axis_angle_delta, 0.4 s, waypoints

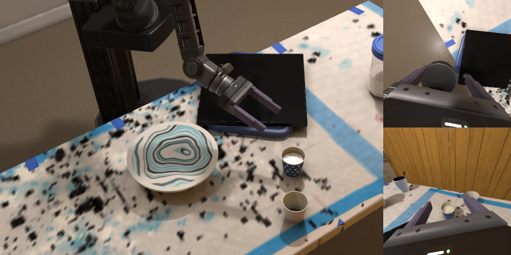R 598 -591 184, 87 -34 -37, -30 -94 15, 91. L 461 -33 286, 0 0 -100, 0 -100 0, 110. Camera 725 -1697 1298, -22 66 -71, 97 23 -8

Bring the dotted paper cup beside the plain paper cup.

right position: 3.0 -0.9 -0.5; rotation: 0.57 -0.66 -0.49 11.1
left position: 0.0 0.0 0.0
